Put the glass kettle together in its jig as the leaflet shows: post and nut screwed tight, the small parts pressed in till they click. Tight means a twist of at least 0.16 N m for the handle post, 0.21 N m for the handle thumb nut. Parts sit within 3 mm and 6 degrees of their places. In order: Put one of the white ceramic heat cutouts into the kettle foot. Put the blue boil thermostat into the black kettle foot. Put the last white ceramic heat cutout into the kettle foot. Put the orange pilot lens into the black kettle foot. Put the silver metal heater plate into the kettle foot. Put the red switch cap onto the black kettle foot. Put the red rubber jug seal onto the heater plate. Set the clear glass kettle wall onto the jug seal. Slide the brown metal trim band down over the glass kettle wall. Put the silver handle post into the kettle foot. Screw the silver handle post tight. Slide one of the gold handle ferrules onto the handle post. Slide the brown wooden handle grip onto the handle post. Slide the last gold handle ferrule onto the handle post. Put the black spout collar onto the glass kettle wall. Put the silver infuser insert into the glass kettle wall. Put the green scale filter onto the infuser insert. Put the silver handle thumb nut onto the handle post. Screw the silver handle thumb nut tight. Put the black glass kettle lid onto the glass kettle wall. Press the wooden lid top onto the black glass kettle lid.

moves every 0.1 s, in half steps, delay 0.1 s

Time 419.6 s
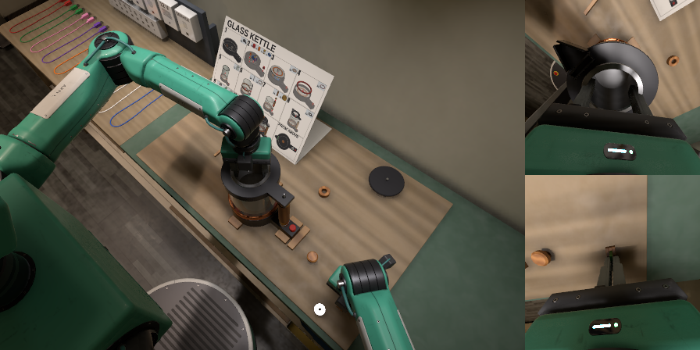C559 R543722292500600501573500432004e552646201 L485684361501600499600499493063e406631412

hold
L497502500
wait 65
L497502500501500501490
L497500500501500501490
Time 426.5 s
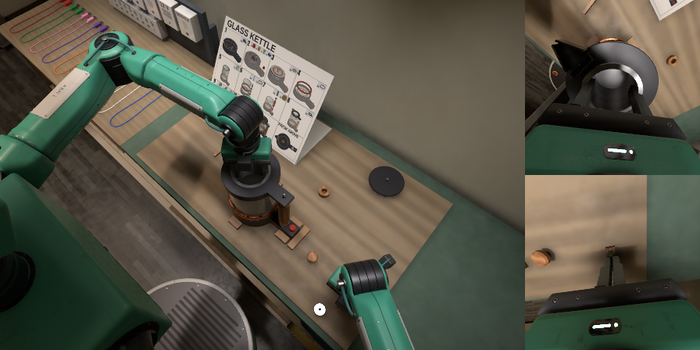C559 R543722292500600501573500432004e552646201 L485684361501600499600499493063e406631412

L496500499501500501490
L496498499500500500493
L497498500500500500500
hold
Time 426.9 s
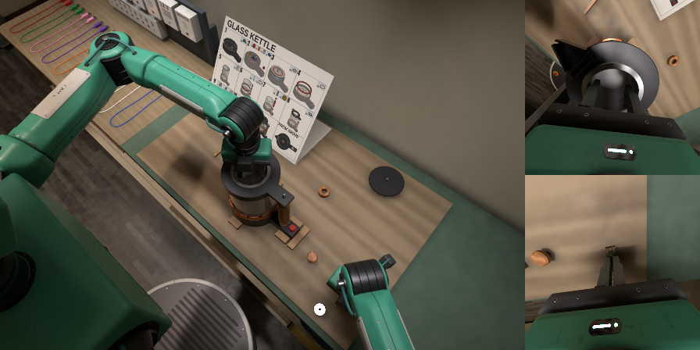C559 R543722292500600501573500432004e552646201 L485684361501600499600499493046e406631412

L497498500
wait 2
R499498499 L497494500
R499496499 L497490500
R497492500 L497480500
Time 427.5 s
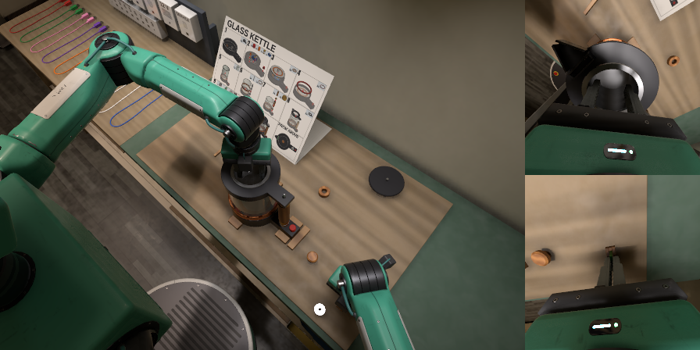C559 R543722292500600501573500432004e552645201 L485684361501600499600499493046e406630412

R497488500 L497472500
R497486500 L497464500
R500484500 L497460500
R499480501 L499460499
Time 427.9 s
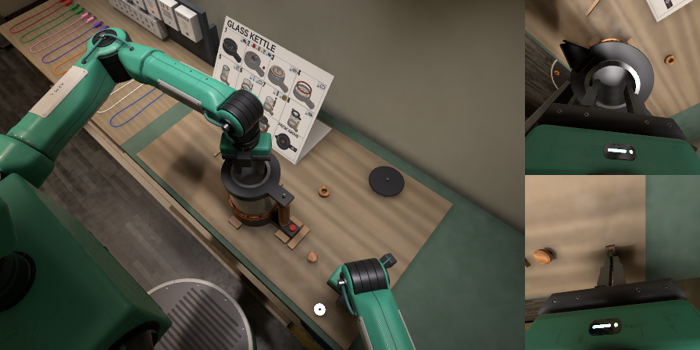C559 R543720292500600501573500432004e552645200 L485678362501600499600499493046e406627412

R496476502 L496462499
R492468506 L486464503
R486460512e506490517 L471466508500500500505
R482450516 L450474516
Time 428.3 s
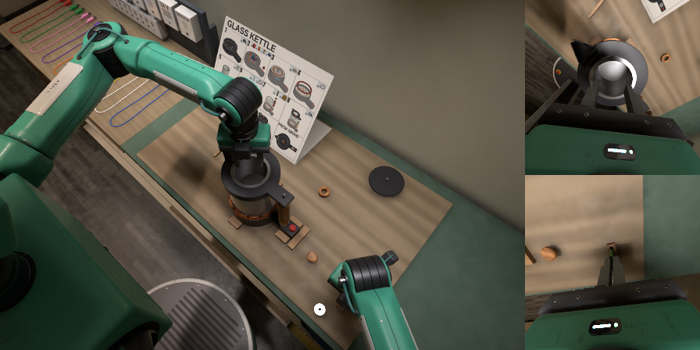C559 R542714293500600501573500432004e553643201 L484670362501600499600499493046e404623413

R479440519 L428482523
R478436520 L412488527
R477434522 L405488528
R477432522 L403490530
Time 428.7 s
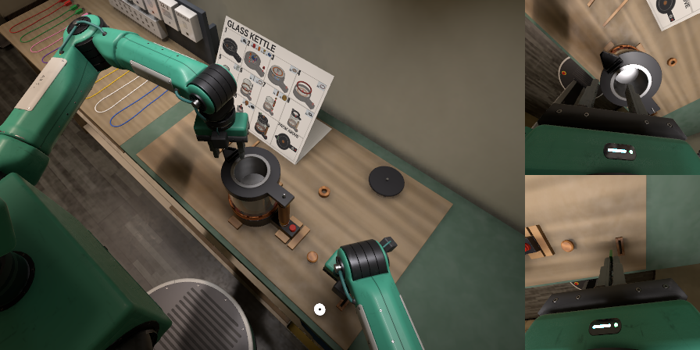C559 R538702297500600501573500432004e555641205 L468666367501600499600499493051e388622418

R478432523 L402492531500500500503
R477432522 L400492530e394500510
R474432522e513482542 L398492530
R471436522497498500500e514482546 L400494530
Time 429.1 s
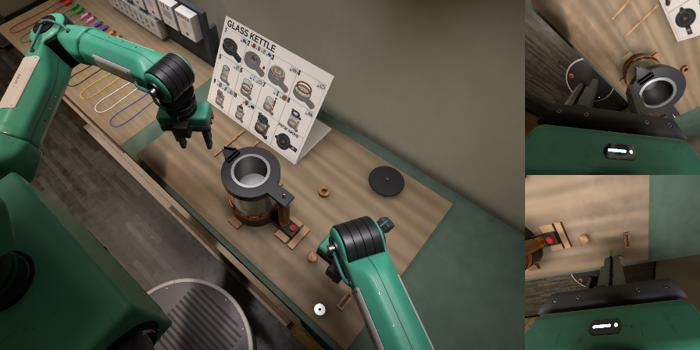C559 R534688301500600501573500432004e557638212 L448665373501600500600498493054e365623420

R468440528e516482550 L403496530500500503504
R466450534500500500500 L406496530
R461460538 L407494528
R455470548 L414492524
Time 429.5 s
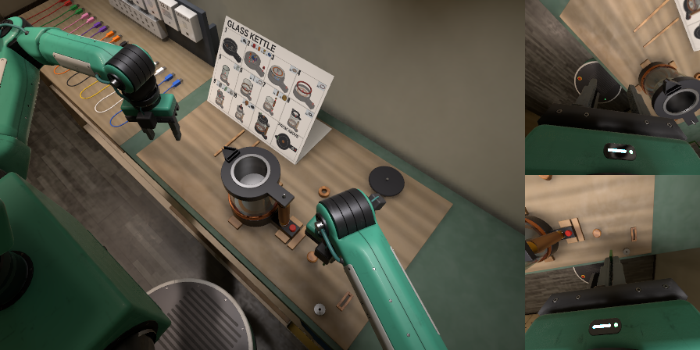C559 R527676308500600500574500432004e560635224 L427664380501600499600499493058e341625417

R449476557 L424494519
R446482560 L448496514
R445484558 L469498509500500500504
R448486561e497490593 L486498503
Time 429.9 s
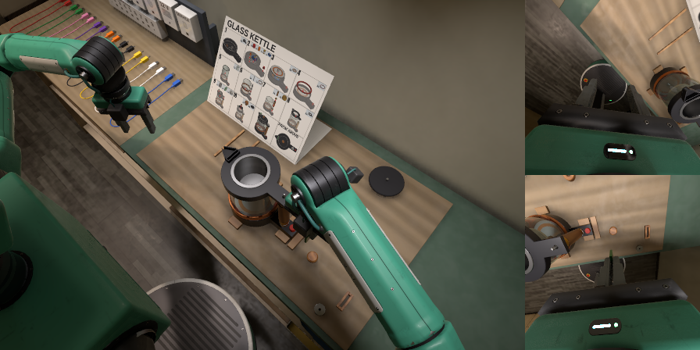C559 R516671320501600500574499432004e561634243 L414663384501600499600499493058e326626413

R449488559e493486589 L496498499500500500497
R449486559
R448482558
R448482558e480478583
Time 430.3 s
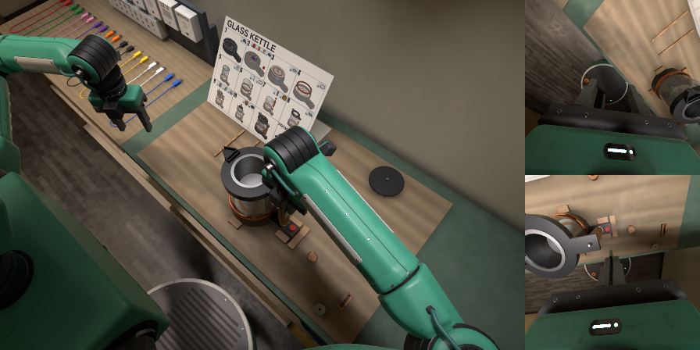C559 R506668333500600500574499432004e559631262 L413663384501600499600499493059e326626412

R446482560e477458577
R448484558e474462574
R448488555e471478572
R452494554
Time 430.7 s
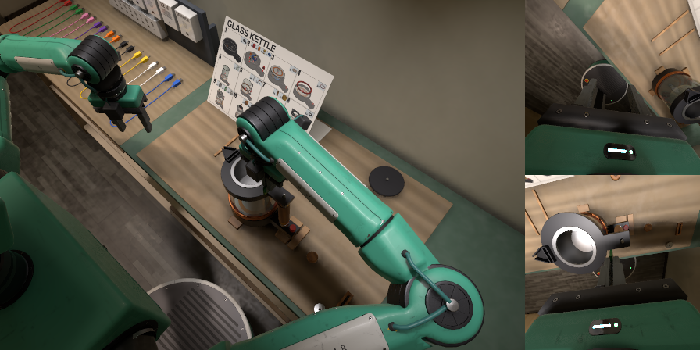C559 R494665346501600500574499432004e553624279 L413663384501600499600499493059e326626412

R455498551
R457502548
R460506545
R463508545
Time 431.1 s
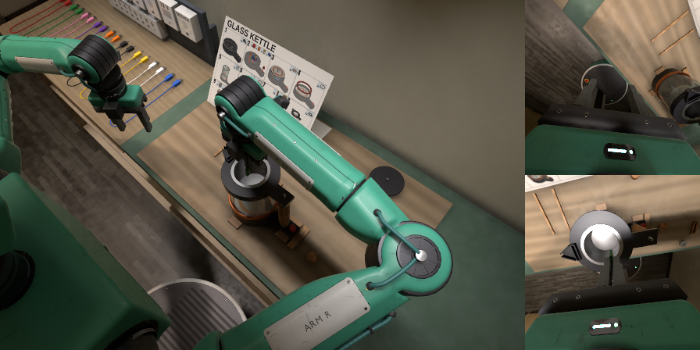C559 R485665358500600500574499432004e546624292 L413663385501600499600499493059e326627412

R463506545
R466506542
R470508538
R477510528
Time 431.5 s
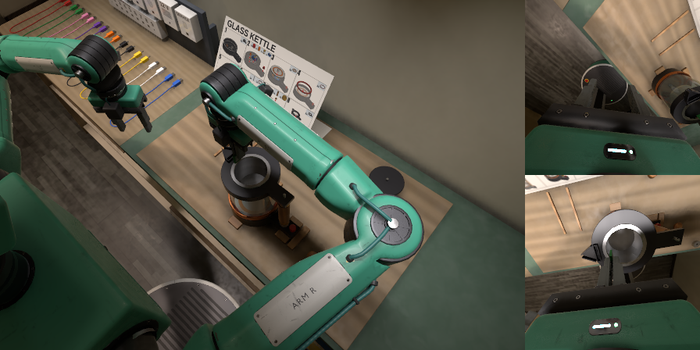C559 R477667368500600500574499432004e540624301 L413663385501600499600499493059e326627412

R482510519
R489510512
R495508506
R497506503
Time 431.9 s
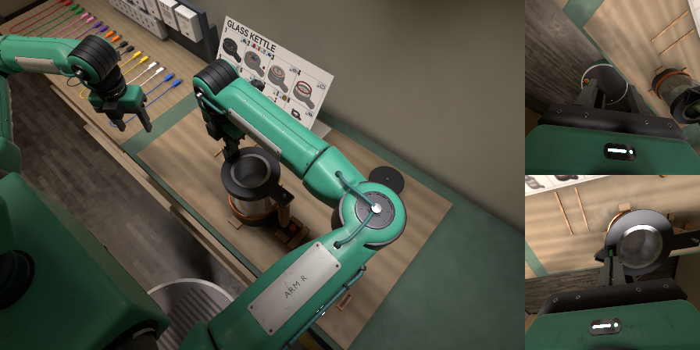C559 R474670372500600500574500432004e537625305 L413663384501600499600499493059e326627412

hold
hold
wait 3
R503498494 L501498496
hold
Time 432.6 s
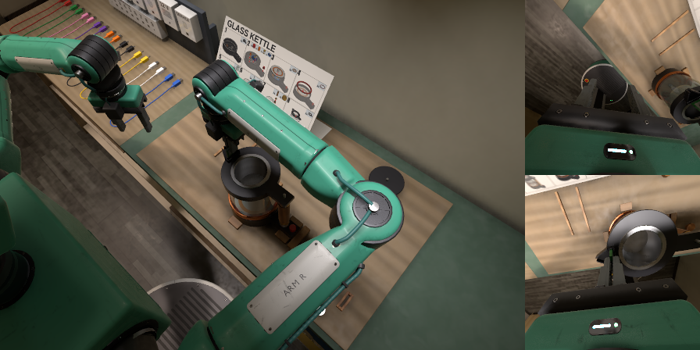C559 R473670373500600500574500432004e537626305 L413663384501600499600499493059e326627412

hold
L501498496
hold
hold
R501500496
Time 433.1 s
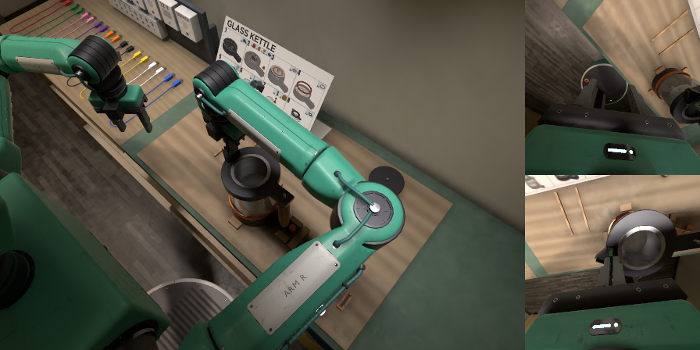C559 R474670372500600500574500432004e537626305 L413663384501600499600499493059e326627413

R498502496
hold
hold
R498500496
hold
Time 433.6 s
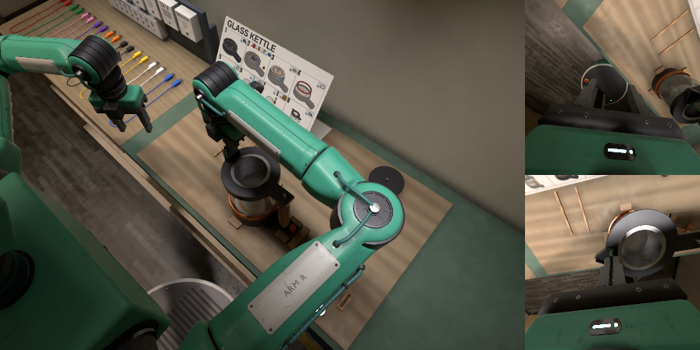C559 R474671372500600500574500432004e537626305 L413663384501600499600499493059e326627413

R498500496
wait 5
R499498499
hold
hold
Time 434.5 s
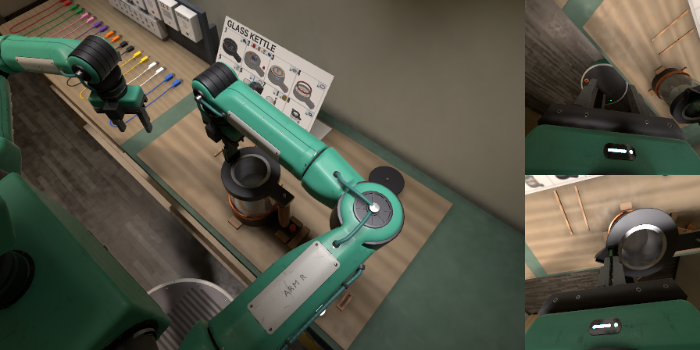C559 R473671372500600500574500432004e537626305 L413663384501600499600499493059e326627413

R501500496
hold
R500502497
hold
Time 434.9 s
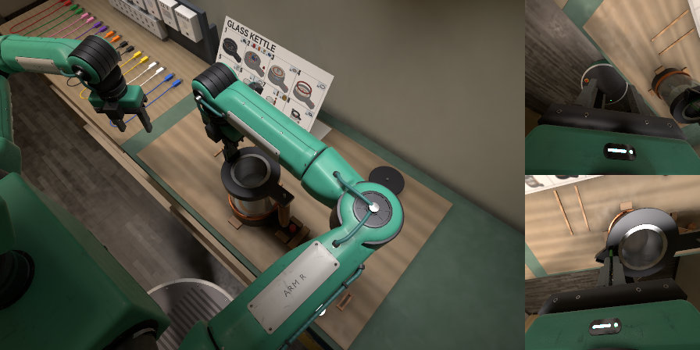C559 R473672372500600500574500432004e537626305 L413663384501600499600499493059e326627413

R500502497
hold
R501502496
hold
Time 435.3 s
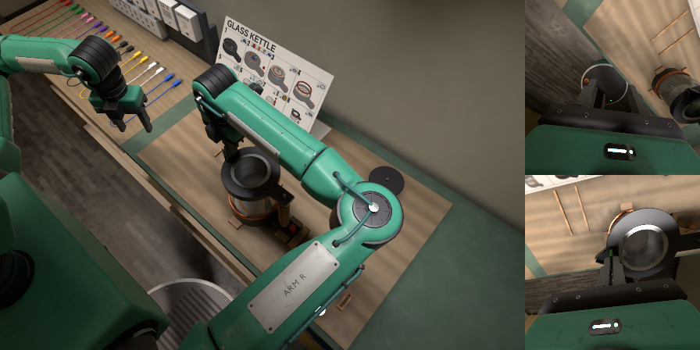C559 R473672372500600500574500432004e537627305 L413663384501600499600499493059e326627413

R500502497
hold
R500502497
hold
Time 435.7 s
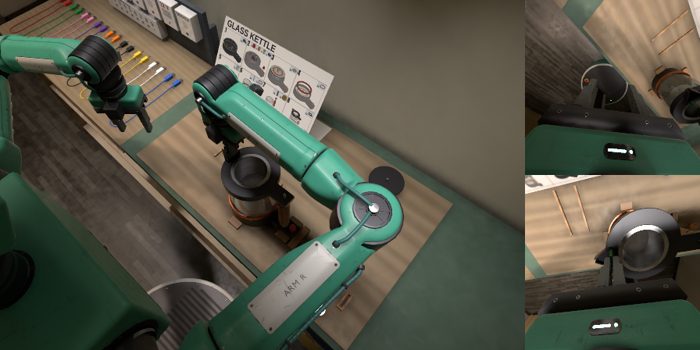C559 R473673372500600500574500432004e537627305 L413663384501600499600499493059e326627413

R500502497
R500502497
hold
R500500497
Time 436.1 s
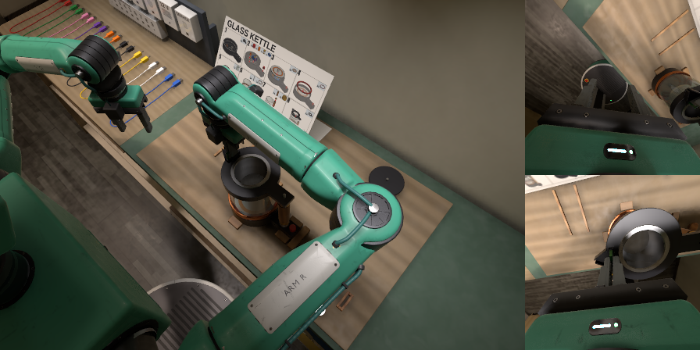C559 R473674372500600500574500432004e537627305 L413663384501600499600499493059e326627413

R501502496
hold
R500502497
hold
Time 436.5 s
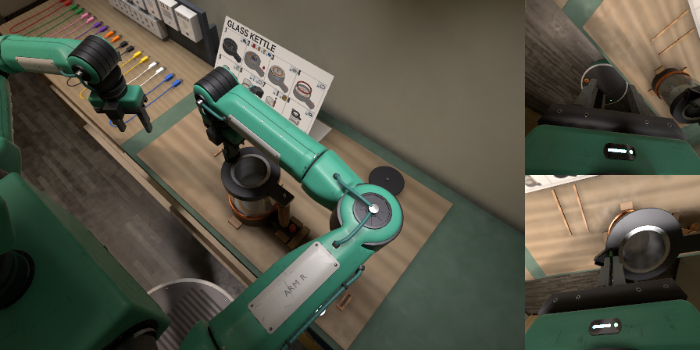C559 R473674372500600500574500432004e537628305 L413663384501600499600499493059e326627413

hold
R498500496
R500502494
hold
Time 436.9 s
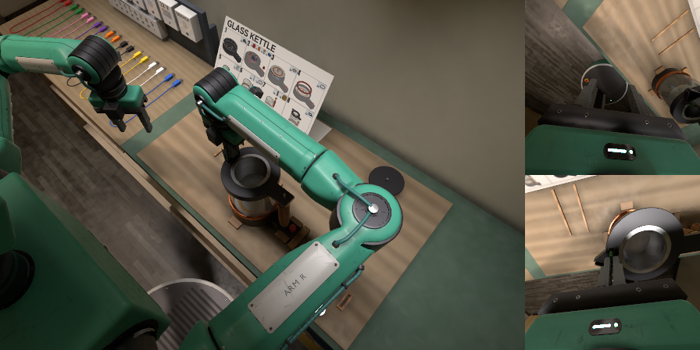C559 R473675372500600500574500432004e537628305 L413663384501600499600499493059e326627413

R501502496
R500504497
hold
R501506496
hold
R500498497500500500500
hold
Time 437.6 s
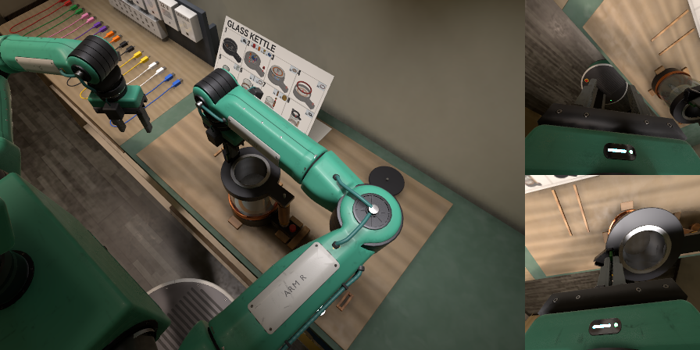C559 R473675372501600501574500432004e537628305 L413663384501600499600499493059e326627413

hold
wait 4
R501500496
hold
R500502497
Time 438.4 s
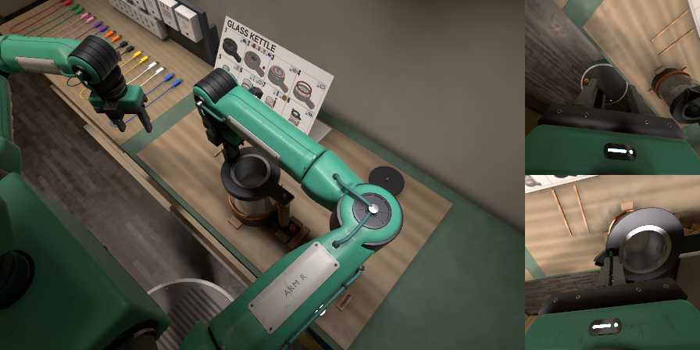C559 R473675372501600501574500432004e537628305 L413663384501600499600499493059e326627413

hold
R500504497
R500504497499500501500
R500506497
hold
R500508497
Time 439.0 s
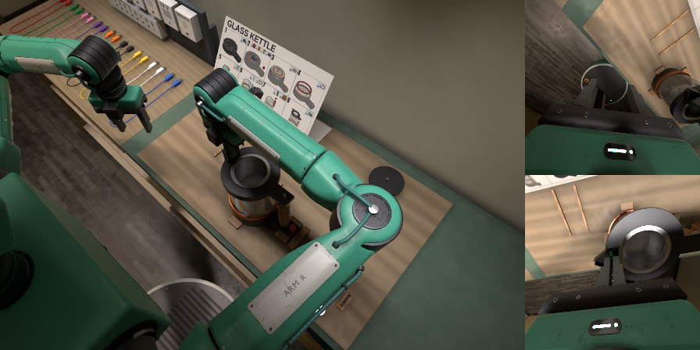C559 R473675372501600501574500432004e537628305 L413663384501600499600499493059e326627413

hold
hold
R498510496
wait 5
R501508496
R500504497
R500502497
R500500497
R498498496
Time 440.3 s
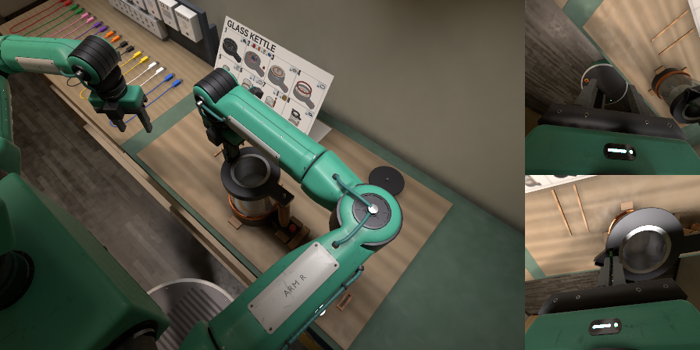C559 R473675372500600500574500432004e537628305 L413663384501600499600499493059e326627413

R498496496
R500496497
R501496496
R501496496
hold
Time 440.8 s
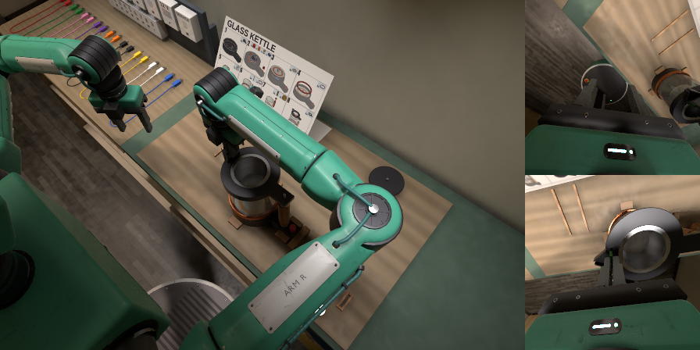C559 R473674372500600500574500432004e537628305 L413663384501600499600499493059e326627413

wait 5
R500496497
R500492497
R500490497
R501490499
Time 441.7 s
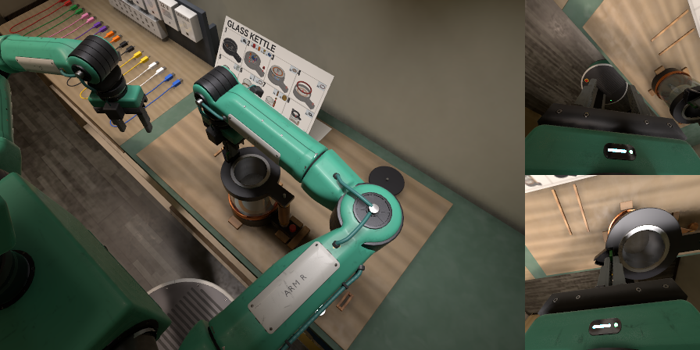C559 R473673372500600500574500432004e537627305 L413663384501600499600499493059e326627413

R500490497
R500490497
R500490497
R500492497
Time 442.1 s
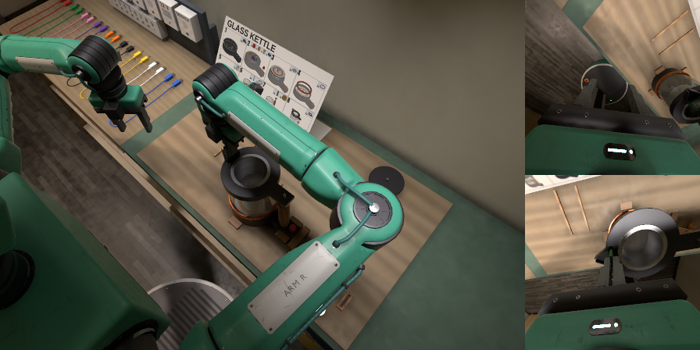C559 R473671372500600500574500432004e537626305 L413663384501600499600499493059e326627413

R500494497
hold
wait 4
R500500497
R500502497
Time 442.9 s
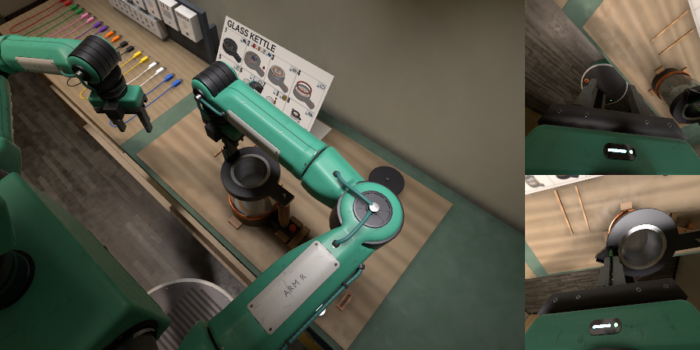C559 R473671372500600500574500432004e537626305 L413663384501600499600499493059e326627413

R500502497
R500502497
R501502496
R500504494
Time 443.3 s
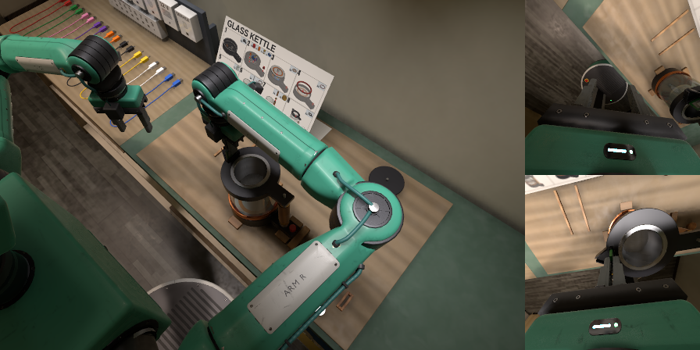C559 R473672372500600500574500432004e537626305 L413663384501600499600499493059e326627413

hold
R500504497
hold
R500502497
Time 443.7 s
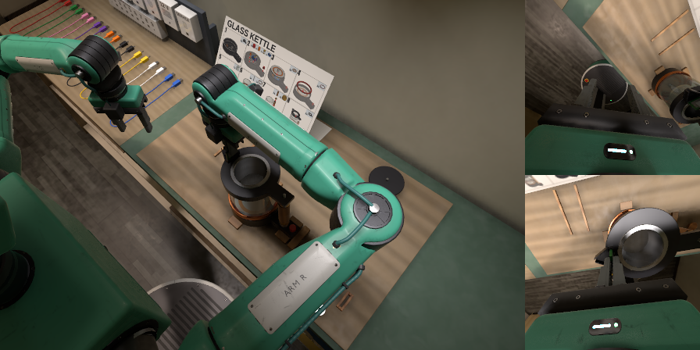C559 R473673372500600500574500432004e537627305 L413663384501600499600499493059e326627413

R500502497
R500504497
R500502497
R500502497
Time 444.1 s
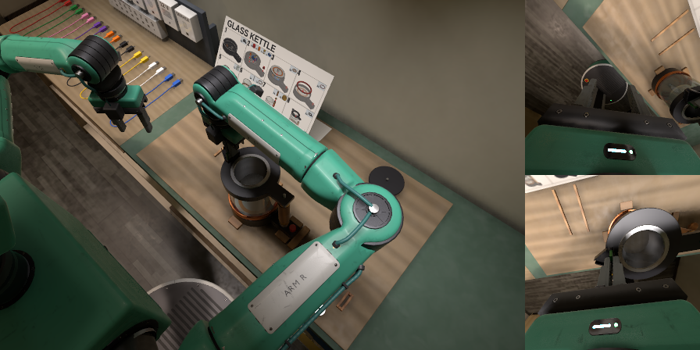C559 R473674372500600500574500432004e537628305 L413663384501600499600499493059e326627413

R500502497
R500504497
hold
hold
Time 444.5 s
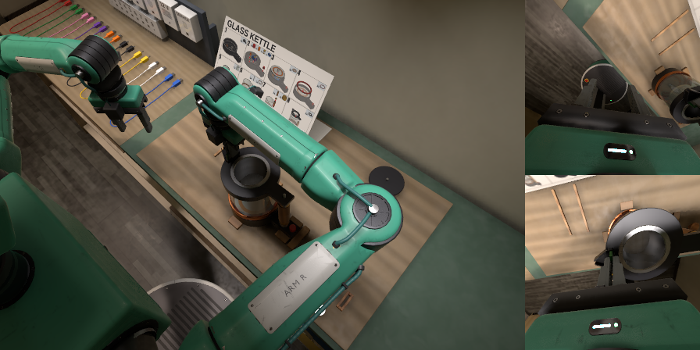C559 R473675372500600500574500432004e537628305 L413663384501600499600499493059e326627413

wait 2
R500500497
hold
R500502497
hold
R501504496
R501506496
R500508497
hold
R501510496
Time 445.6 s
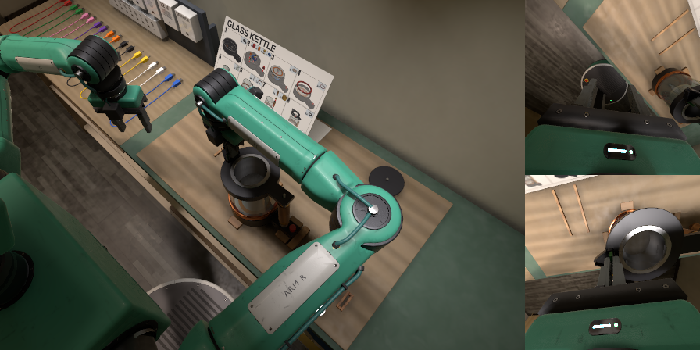C559 R473675372500600501574500432004e537628305 L413663384501600499600499493059e326627413

R501512496
R501514496
hold
R501516496
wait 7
R501518496
R501520496
hold
R501522496
R501524496
hold
R501526496
R501528496
hold
R501530496
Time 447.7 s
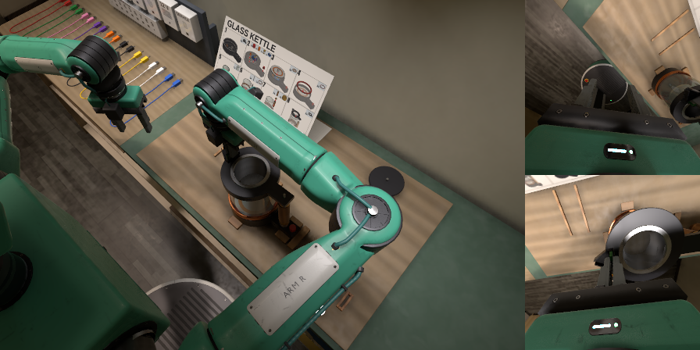C559 R473675372500600501574501432004e537628305 L413663384501600499600499493059e326627413

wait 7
R501522496
R501516496
R501510496
R500504494499500499515
R498502496500500500514
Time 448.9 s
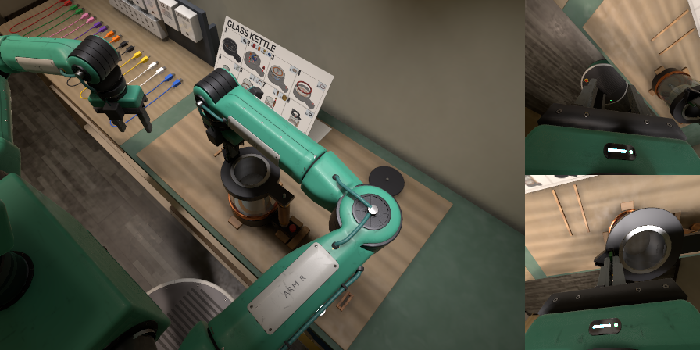C559 R473675372500600501574500432004e537628305 L413663384501600499600499493059e326627413

R498502496
hold
hold
hold
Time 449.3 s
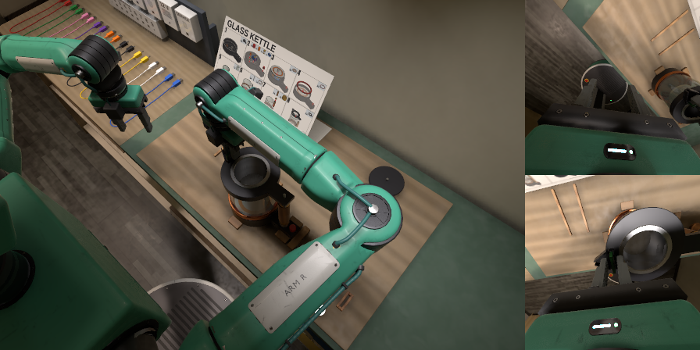C559 R473675372500600500574500432018e537628305 L413663384501600499600499493059e326627413

hold
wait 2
R500496497
R500492497500500500504
R500484497
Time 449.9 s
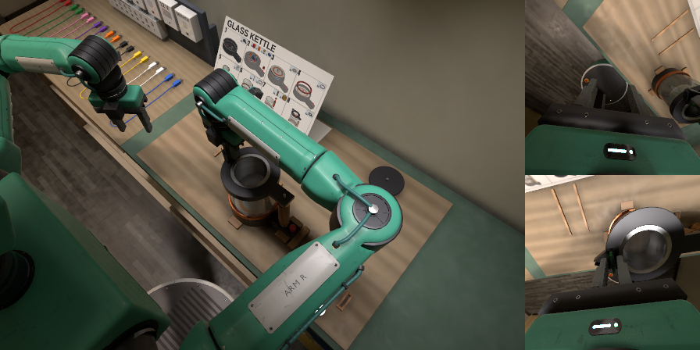C559 R473675372500600500574500432022e537628305 L413663384501600499600499493059e326627413

R501478496
R504474493
R505472486
R512476470500502500500
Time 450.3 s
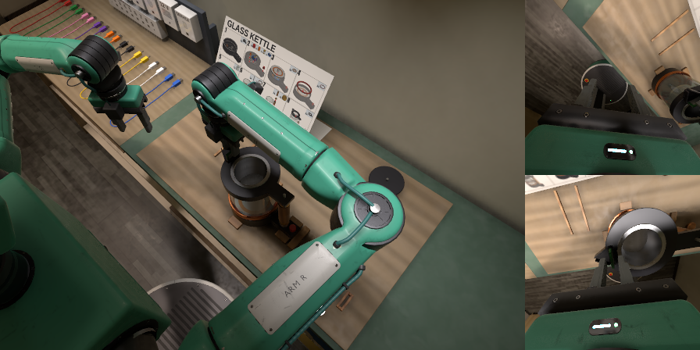C559 R473670371500600500574500432022e538625304 L413663384501600499600499493059e326627413

R521482451500504500504
R533490433500504500500
R543494417500506500503
R547496410499506501500
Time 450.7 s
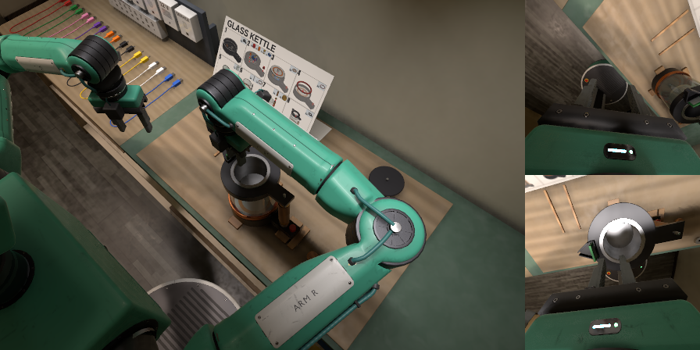C559 R480667358500600501571500430029e546625293 L413663384501600499600499493059e326627413

R548496408499506501504
R547498407497506500500
R544498407499506499503
R543502408500506500500e533504404
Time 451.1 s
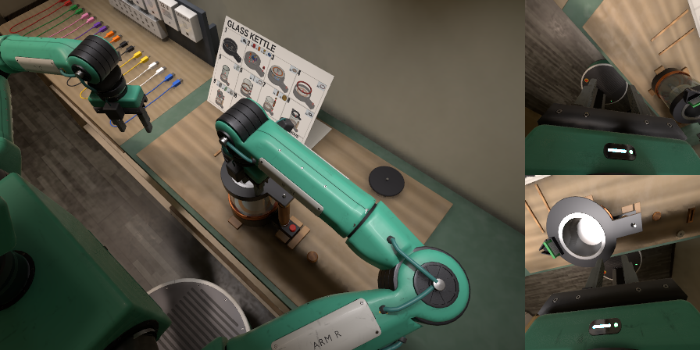C559 R490667339500600500568500427036e555626274 L413663384501600499600499493059e326627413

R544510412499506501500e528508403
R547526418e523518403
R547538427
R543550431
